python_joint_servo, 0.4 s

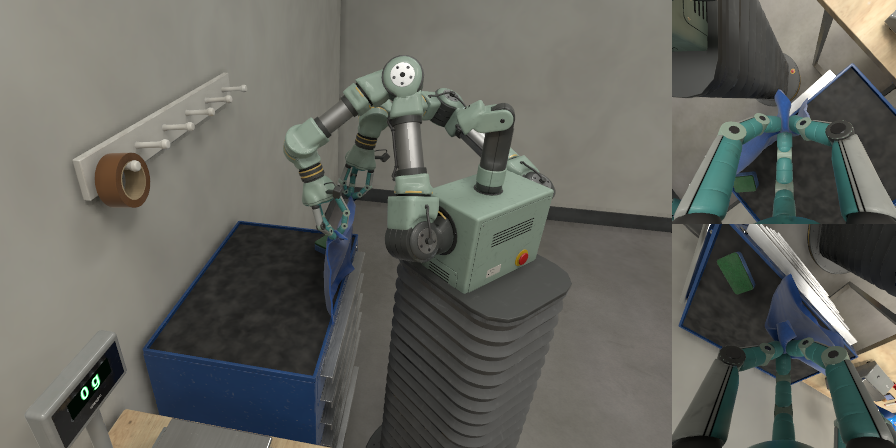R joints 116 -1 -85 95 -99 96 99, 382 145 286, 8 21 -97, -86 51 4, 3, tips 0 -9 144, 9 6 144, -8 3 144. L joints 156 -16 130 128 -5 86 35, 223 310 288, -36 -19 -91, -52 86 3, 6, tips 0 13 144, 9 -5 144, -9 -4 144. Torso joints 467. Camera -624 886 918, 71 -49 -51, -56 -83 1
right.servo_j([2.029, -0.011, -1.492, 1.653, -1.722, 1.674, 1.733])
right.gripper.move(0.003)
right.move_thumb(0.000, -0.009, 0.144)
right.move_index(0.009, 0.006, 0.144)
right.move_middle(-0.008, 0.003, 0.144)
left.servo_j([2.723, -0.275, 2.269, 2.233, -0.095, 1.502, 0.612])
left.gripper.move(0.006)
left.move_thumb(0.000, 0.013, 0.144)
left.move_index(0.009, -0.005, 0.144)
left.move_middle(-0.009, -0.004, 0.144)
torso.move(0.467)

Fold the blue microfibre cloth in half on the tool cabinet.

right.servo_j([1.968, -0.170, -1.585, 1.349, -1.741, 1.657, 1.566])
right.gripper.move(0.000)
right.move_thumb(0.000, 0.001, 0.138)
right.move_index(-0.007, -0.003, 0.134)
right.move_middle(0.007, -0.004, 0.134)
left.servo_j([2.603, -0.135, 2.259, 2.110, 0.037, 1.359, 0.630])
left.gripper.move(0.000)
left.move_thumb(0.000, 0.001, 0.138)
left.move_index(-0.006, 0.003, 0.134)
left.move_middle(0.006, 0.003, 0.135)
